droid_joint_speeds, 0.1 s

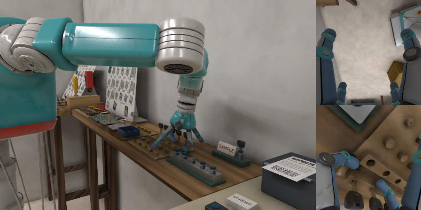R joints 56 80 -71 102 97 -63 -40, 429 -385 8, 1 20 -98, 34 92 19, 43, tips 0 -28 111, 96 0 108, 0 29 111, -96 0 109. L joints 70 126 -63 123 -65 86 -49, 269 502 236, 0 0 -100, 42 -91 0, 126, tips 0 73 123, 73 0 123, 0 -73 123, -73 0 123. Torso joints 405. Base. Camera -240 -864 294, 75 64 -18, 65 -76 0

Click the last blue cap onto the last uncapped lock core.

[0.00, 0.00, 0.00, 0.00, 0.00, 0.00, 0.00, 0.65, 0.000, 0.000, 0.000, 0.000, 0.000, 0.000, 0.000, 0.000, 0.000, 0.000, 0.000, 0.000, 0.00, 0.00, 0.00, 0.00, 0.00, 0.00, 0.00, 0.00, 0.000, 0.000, 0.000, 0.000, 0.000, 0.000, 0.000, 0.000, 0.000, 0.000, 0.000, 0.000, 0.000, 0.000, 0.000, 0.00]
